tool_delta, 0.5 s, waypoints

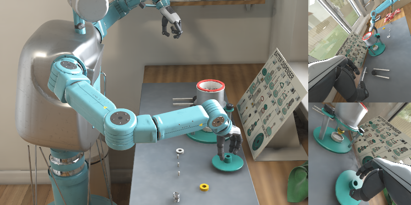R 223 806 1221, 0 100 0, 73 0 69, 42, tips 15 18 124, 24 75 126, 6 75 125. L 60 591 1808, 0 100 0, -74 0 67, 13, tips 17 -27 106, 17 -67 107, 7 -43 74. Base. Camera 865, -1 45 89, 100 3 0

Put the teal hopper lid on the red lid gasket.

R500500516500500500493t500506500i500494500m500494500 L500500500500500500501t500500500i500500500m500500499 B500500500
